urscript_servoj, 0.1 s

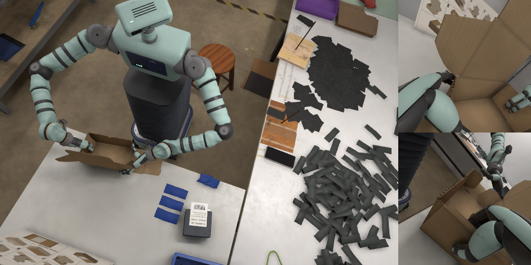R joints 69 57 -62 84 -89 74 94, 535 -167 791, 0 0 -100, -9 100 0, 17, tips 12 25 104, 18 54 105, 4 55 104. L joints 60 57 -72 105 16 -10 146, 521 31 820, -10 -95 -30, -97 3 23, 81, tips 13 31 89, 18 -110 90, 4 -111 91. Torso joints 175. Base. Camera 819 379 1992, -42 -4 -91, -30 95 10
servoj([1.1996, 0.9908, -1.0777, 1.4649, -1.5594, 1.2846, 1.6348]) # right
rq_move(203) # right
set_thumb([0.012, 0.025, 0.104]) # right
set_index([0.018, 0.054, 0.105]) # right
set_middle([0.004, 0.055, 0.104]) # right
servoj([1.0480, 0.9887, -1.2582, 1.8382, 0.2786, -0.1669, 2.5492]) # left
rq_move(0) # left
set_thumb([0.013, 0.031, 0.089]) # left
set_index([0.018, -0.110, 0.090]) # left
set_middle([0.004, -0.111, 0.091]) # left
set_torso([0.175])
set_base([0.000, 0.000, 0.0000])

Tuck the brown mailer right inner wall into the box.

servoj([1.1991, 0.9904, -1.0779, 1.4647, -1.5601, 1.2834, 1.6363]) # right
rq_move(252) # right
set_thumb([0.015, 0.047, 0.095]) # right
set_index([0.018, 0.041, 0.100]) # right
set_middle([0.004, 0.045, 0.100]) # right
servoj([1.0432, 0.9850, -1.2547, 1.8421, 0.2780, -0.1741, 2.5488]) # left
rq_move(1) # left
